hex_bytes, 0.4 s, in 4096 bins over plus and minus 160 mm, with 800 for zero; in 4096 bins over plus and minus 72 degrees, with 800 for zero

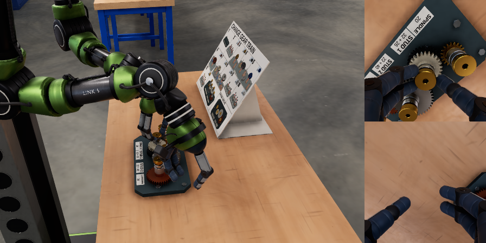R 0 536 614, 0 100 0, -79 0 61, 38, tips 0 -28 145, 12 27 146, -12 27 146. L -90 611 900, 0 100 0, 70 0 71, 22, tips 0 23 146, 12 -17 147, -12 -17 147. Base. Camera 698, -1 53 85, 100 2 0

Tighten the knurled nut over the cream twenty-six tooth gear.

800800800800800800B3B800800800800800800800800800808801807802804A72F7980073A7C18008567D58008537DC800800800
